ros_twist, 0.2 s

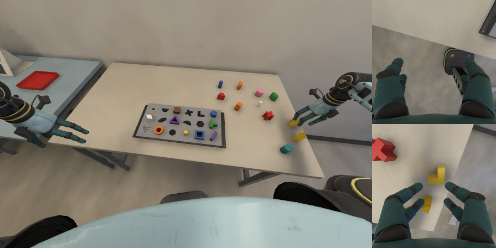R 395 -622 66, 0 1 -100, -2 -100 -1, 41, tips 18 -29 132, 19 29 131, -19 28 131, -19 -28 131. L 378 398 165, 0 0 -100, 0 -100 0, 112, tips 19 66 131, 19 -66 131, -19 -66 131, -19 66 131. Base. Camera 122 -10 561, 55 -7 -83, -13 -99 0

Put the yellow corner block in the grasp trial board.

right_twist: {linear: {x: -0.001, y: -0.010, z: -0.003}, angular: {x: 0.00, y: 0.00, z: 0.00}}
right_gripper: {position: 0.042}
right_thumb: {thumb_x: 0.000, thumb_y: 0.000, thumb_z: 0.000}
right_index: {index_x: 0.000, index_y: 0.000, index_z: 0.000}
right_middle: {middle_x: 0.000, middle_y: 0.000, middle_z: 0.000}
right_ring: {ring_x: 0.000, ring_y: 0.000, ring_z: 0.000}
left_twist: {linear: {x: 0.000, y: 0.000, z: 0.000}, angular: {x: 0.00, y: 0.00, z: 0.00}}
left_gripper: {position: 0.112}
left_thumb: {thumb_x: 0.000, thumb_y: 0.000, thumb_z: 0.000}
left_index: {index_x: 0.000, index_y: 0.000, index_z: 0.000}
left_middle: {middle_x: 0.000, middle_y: 0.000, middle_z: 0.000}
left_ring: {ring_x: 0.000, ring_y: 0.000, ring_z: 0.000}
cmd_vel: {linear: {x: 0.000, y: 0.000}, angular: {z: 0.00}}
